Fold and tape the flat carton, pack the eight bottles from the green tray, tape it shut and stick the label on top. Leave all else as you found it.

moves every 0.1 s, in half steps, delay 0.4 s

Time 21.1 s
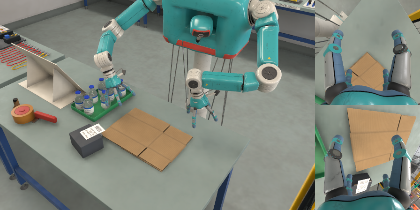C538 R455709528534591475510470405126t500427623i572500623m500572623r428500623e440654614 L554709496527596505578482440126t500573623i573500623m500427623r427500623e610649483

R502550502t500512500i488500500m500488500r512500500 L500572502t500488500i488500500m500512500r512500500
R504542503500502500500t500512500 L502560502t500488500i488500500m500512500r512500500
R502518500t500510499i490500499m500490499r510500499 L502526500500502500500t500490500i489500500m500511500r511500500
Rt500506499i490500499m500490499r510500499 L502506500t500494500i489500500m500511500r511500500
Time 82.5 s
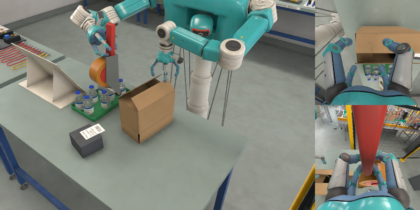C538 R455623491562536430425553461027t500480622i520500622m500520622r479500622e440630594 L510672526500600500500500400090t500552623i552500623m500449623r448500623e571625487

Ri462504472m498458459r541503461
Ri462504472m498458459r541503461
Ri462504472m498458459r541503461
Ri462504472m498458459r541503461
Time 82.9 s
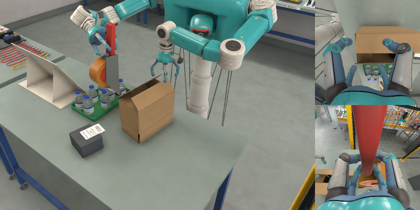C538 R456623491562536430425553461027t500480622i520500622m500520622r479500622e439630594 L510672526500600501500501400090t500552623i552500623m500449623r448500623e571625487

R504498501i462504472m498458459r541503461 L499500504
R513518492500502502500i462504472m498458459r541503461 L483520518
R525544481t499525485i462504472m498458459r541503461 L465544533
R522558485498500502500i462504472m498458459r541503461 L465550531
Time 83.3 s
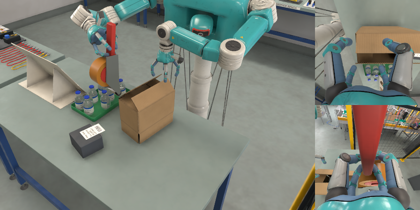C538 R456623491562536430425553461027t500480622i520500622m500520622r479500622e439630595 L510672526500600500500500400090t500552623i552500623m500449623r448500623e571625487

R515562492498500502500i462504472m498458459r541503461 L479548521
R510564501i463504472m498458459r541503461 L492542511
R509562505i463504472m498458459r541503461e508532513 L499536504
R507560509i463504472m498458459r541503461e506528513 L502534502
